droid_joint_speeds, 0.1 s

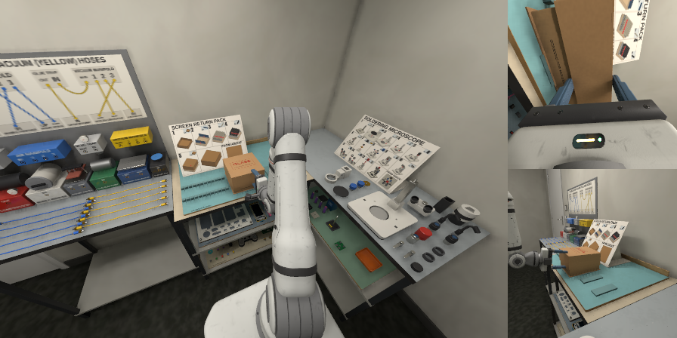R joints 21 41 136 158 76 -89, 602 -124 91, 98 0 -19, 19 0 98, 74. Torso joints 454. Base. Head -22 40. Camera 3 118 695, 71 -29 -64, -37 -93 0

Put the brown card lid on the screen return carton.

[0.01, 0.06, 0.01, -0.01, 0.11, -0.01, 0.35, -0.001, 0.000, 0.000, 0.00, 0.00, 0.00]
